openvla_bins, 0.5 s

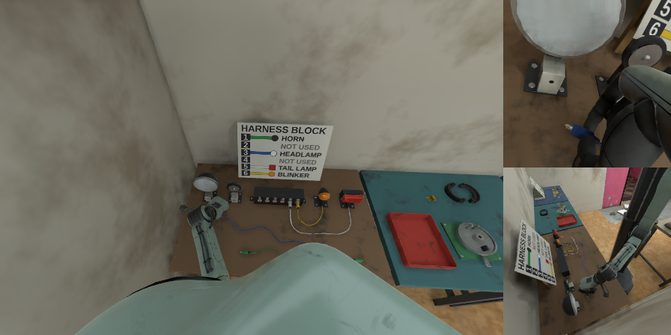R -179 227 1021, -15 58 80, 51 -65 57, 1, tips 22 41 128, 25 67 131, 8 54 76, -14 52 68. Base. Head -51 52. Camera 973, 0 -62 -79

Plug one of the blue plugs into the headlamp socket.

113 126 129 124 152 194 0 128 128 128 128 128 128 128 128 128 128 128 128 128 128 128 128 128
